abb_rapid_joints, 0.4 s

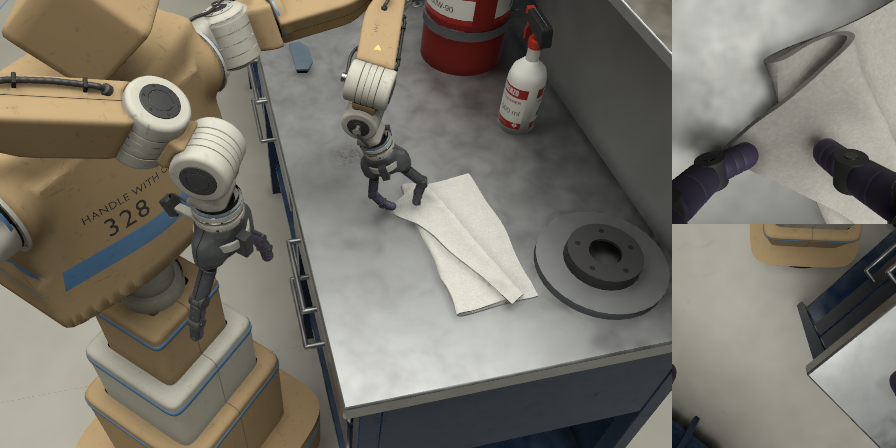R joints 160 0 -131 105 -30 57 111, 317 -85 1158, 0 0 -100, 0 100 0, 126, tips 0 -74 146, 0 74 147. L joints 110 57 -129 136 -72 -29 14, 330 389 905, 31 18 -93, 82 45 36, 33, tips 0 26 146, 0 -23 146. Torso joints 522. Camera 707 -446 1883, -35 55 -76, 84 54 0
T_ROB_R: MoveAbsJ [160.0,0.0,-130.7,104.8,-30.5,57.5,111.0], vmax, fine, tool0;
T_ROB_R: g_MoveTo 126.1;
T_ROB_R: Set_thumb [0.0,-74.4,146.1];
T_ROB_R: Set_index [0.0,73.7,146.7];
T_ROB_L: MoveAbsJ [110.3,56.5,-128.9,135.7,-72.2,-28.8,14.5], vmax, fine, tool0;
T_ROB_L: g_MoveTo 32.7;
T_ROB_L: Set_thumb [0.0,25.9,146.0];
T_ROB_L: Set_index [0.0,-23.4,146.0];
Set_torso [521.8];

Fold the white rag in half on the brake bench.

T_ROB_R: MoveAbsJ [160.0,0.0,-130.6,104.7,-30.5,57.5,111.0], vmax, fine, tool0;
T_ROB_R: Set_index [0.0,73.6,146.8];
T_ROB_L: MoveAbsJ [109.5,52.0,-126.3,132.7,-71.5,-18.9,20.2], vmax, fine, tool0;
T_ROB_L: g_MoveTo 36.5;
T_ROB_L: Set_thumb [0.0,25.7,146.0];
T_ROB_L: Set_index [0.0,-27.3,147.0];
